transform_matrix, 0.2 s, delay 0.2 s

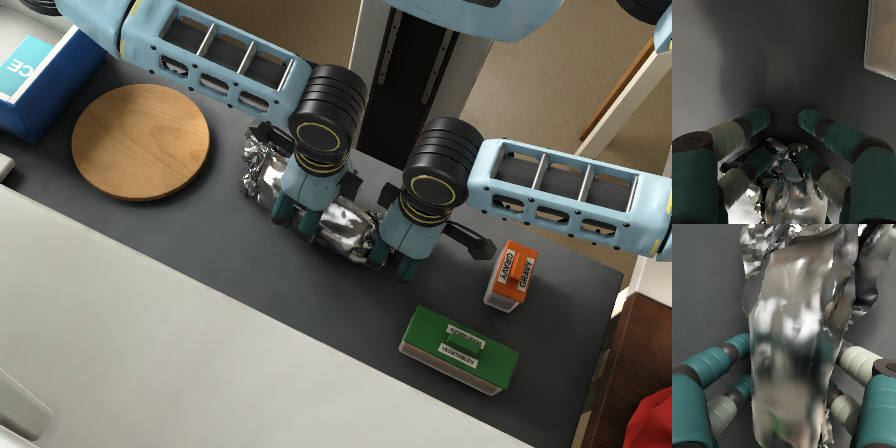R 324 -7 21, 0 0 -100, -99 12 0, 44, tips 19 -29 131, 19 31 131, -19 29 131, -19 -30 131. L 326 118 22, 0 0 -100, 99 -12 0, 20, tips 18 18 131, 19 -18 131, -19 -18 131, -19 18 131. Base. Camera 721 120 834, -43 -10 -90, -42 90 11
right matrix: -0.115 -0.993 -0.003 0.324 -0.993 0.115 -0.005 -0.007 0.005 0.003 -1.000 0.021; gripper: 0.044; thumb: 0.019 -0.029 0.131; index: 0.019 0.031 0.131; middle: -0.019 0.029 0.131; ring: -0.019 -0.030 0.131
left matrix: 0.117 0.993 0.003 0.326 0.993 -0.117 -0.003 0.118 -0.002 0.003 -1.000 0.022; gripper: 0.020; thumb: 0.018 0.018 0.131; index: 0.019 -0.018 0.131; middle: -0.019 -0.018 0.131; ring: -0.019 0.018 0.131
base: 0.000 0.000 0.000

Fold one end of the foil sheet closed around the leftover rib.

right matrix: -0.115 -0.993 -0.002 0.324 -0.993 0.115 -0.004 -0.007 0.004 0.002 -1.000 0.021; thumb: 0.019 -0.035 0.132; index: 0.019 0.034 0.132; middle: -0.019 0.034 0.132; ring: -0.019 -0.034 0.132
left matrix: 0.117 0.993 0.004 0.326 0.993 -0.117 -0.004 0.120 -0.003 0.005 -1.000 0.036; ring: -0.019 0.019 0.131
